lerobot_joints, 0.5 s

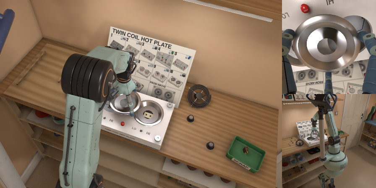R joints -6 13 113 -2 46 -39, 420 39 113, 1 -1 -100, 70 72 0, 137, tips 0 -83 146, 64 36 146, -64 35 147. Torso joints 275. Base. Camera -177 -218 1030, 57 17 -80, 35 -94 5
{"j1.pos": -5.6, "j2.pos": 13.2, "j3.pos": 112.6, "j4.pos": -1.9, "j5.pos": 46.0, "j6.pos": -39.0, "grip.pos": 96, "thumb_x.pos": 0.0, "thumb_y.pos": -83.4, "thumb_z.pos": 145.7, "index_x.pos": 63.8, "index_y.pos": 35.5, "index_z.pos": 146.3, "middle_x.pos": -64.1, "middle_y.pos": 35.1, "middle_z.pos": 146.5, "t1.pos": 274.7, "forward.pos": 0.0, "left.pos": 0.0, "turn_left.pos": 0.0}

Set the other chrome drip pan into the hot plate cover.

{"j1.pos": -12.9, "j2.pos": 15.5, "j3.pos": 109.5, "j4.pos": -2.4, "j5.pos": 46.8, "j6.pos": -45.5, "grip.pos": 86, "thumb_x.pos": 0.0, "thumb_y.pos": -74.1, "thumb_z.pos": 148.7, "index_x.pos": 50.3, "index_y.pos": 27.6, "index_z.pos": 148.8, "middle_x.pos": -51.7, "middle_y.pos": 28.8, "middle_z.pos": 149.2, "t1.pos": 274.7, "forward.pos": 0.0, "left.pos": 0.0, "turn_left.pos": 0.0}
